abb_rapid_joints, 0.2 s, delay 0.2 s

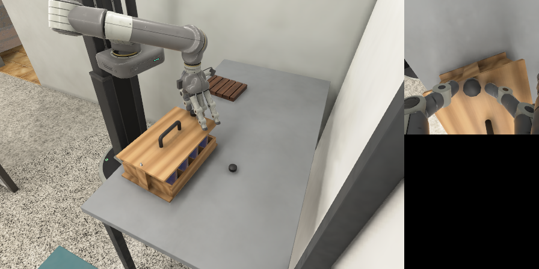R joints 65 65 86 111 -96 93 29, 555 -67 141, 0 0 -100, 97 -25 0, 44, tips 0 -34 175, 30 113 166, 0 33 178, -30 116 165. Torso joints 779. Base. Camera 1118 -678 741, -49 57 -66, 76 65 0
MoveAbsJ [65.0,65.4,86.2,110.9,-96.1,93.3,29.2], vmax, fine, tool0;
g_MoveTo 44.3;
Set_thumb [0.0,-34.3,175.2];
Set_index [30.3,113.3,166.4];
Set_middle [0.0,33.3,177.6];
Set_ring [-30.3,115.8,164.6];
Set_torso [779.2];
Set_base [0.0,0.0,0.0];

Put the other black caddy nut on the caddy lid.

MoveAbsJ [63.5,63.3,87.5,105.4,-94.3,97.0,21.6], vmax, fine, tool0;
g_MoveTo 46.2;
Set_thumb [0.0,-35.6,176.2];
Set_index [30.3,123.7,157.9];
Set_middle [0.0,33.8,177.6];
Set_ring [-30.3,123.5,157.7];
Set_torso [780.6];
